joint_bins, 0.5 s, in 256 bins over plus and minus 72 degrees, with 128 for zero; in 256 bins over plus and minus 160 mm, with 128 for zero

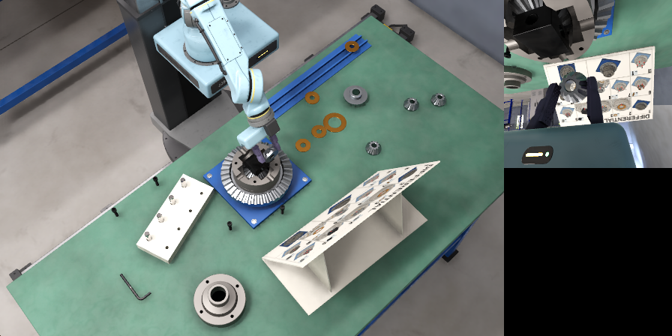R joints 47 26 32 108 -13 24 -21, 587 -180 160, 52 0 -86, 0 100 0, 44. Torso joints 487. Base. Camera 1175 -712 1453, -39 30 -87, 66 75 -4

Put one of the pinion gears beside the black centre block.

135 135 132 131 132 110 126 120 128 128 128 128
